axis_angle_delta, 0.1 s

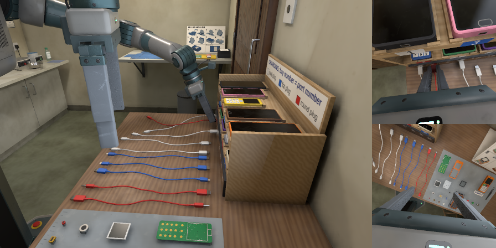R 465 -355 253, 0 0 -100, 0 -100 0, 128. L 772 66 34, 42 -11 -90, -26 -97 0, 15. Camera 524 -717 416, 16 88 -45, 98 -18 0

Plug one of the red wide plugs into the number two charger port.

right position: 0.0 0.0 0.0; rotation: -0.67 -0.74 0.02 0.1
left position: -0.2 0.0 0.0; rotation: 0.32 0.94 0.06 0.2; gripper: 3.0
